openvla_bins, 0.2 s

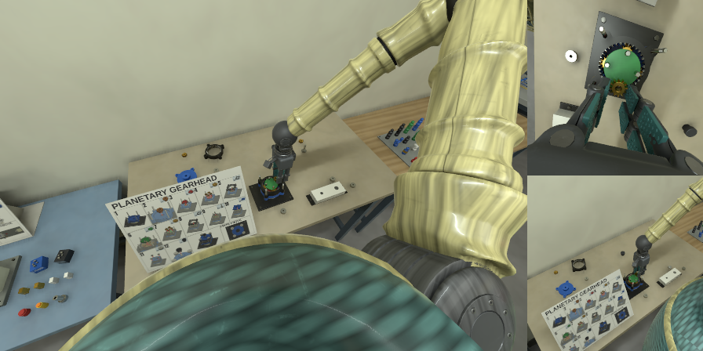R 72 1 835, 0 60 80, -35 -75 56, 26. Base. Head -21 53. Camera 787, 0 -60 -80

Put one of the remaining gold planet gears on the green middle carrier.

128 130 130 128 128 128 0 128 128 128 128 128
